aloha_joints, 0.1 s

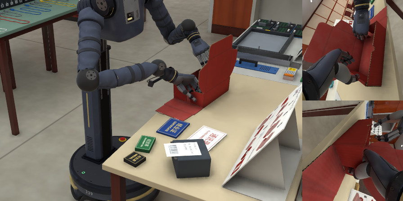R joints 29 44 -62 117 16 -40 -27, 503 -87 833, 74 -9 -66, 9 100 -3, 0, tips 16 38 124, 22 51 126, 5 49 123, -11 48 120, -28 49 109. L joints 10 31 -30 133 22 -67 -14, 461 104 904, 46 8 -89, -54 81 -21, 45, tips 15 -16 124, 21 -77 126, 4 -77 126, -13 -77 122, -27 -79 109. Torso joints 701. Base. Camera 1098 -1535 1624, -44 77 -46, 87 50 1
[0.175, 0.540, -0.520, 2.314, 0.376, -1.177, -0.240, 0.47, 0.015, -0.016, 0.124, 0.021, -0.077, 0.126, 0.004, -0.077, 0.126, -0.013, -0.077, 0.122, -0.027, -0.079, 0.109, 0.502, 0.763, -1.075, 2.040, 0.276, -0.702, -0.474, 0.00, 0.016, 0.038, 0.124, 0.022, 0.051, 0.126, 0.005, 0.049, 0.123, -0.011, 0.048, 0.120, -0.028, 0.049, 0.109, 0.701, 0.000, 0.000, 0.000]

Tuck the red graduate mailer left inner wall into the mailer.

[0.178, 0.458, -0.516, 2.329, 0.313, -1.315, -0.124, 0.47, 0.015, -0.016, 0.124, 0.021, -0.076, 0.126, 0.004, -0.076, 0.126, -0.013, -0.077, 0.122, -0.027, -0.078, 0.109, 0.504, 0.761, -1.077, 2.032, 0.280, -0.700, -0.476, 0.00, 0.019, 0.072, 0.106, 0.019, 0.030, 0.116, 0.005, 0.042, 0.118, -0.012, 0.046, 0.119, -0.027, 0.049, 0.109, 0.701, 0.000, 0.000, 0.000]
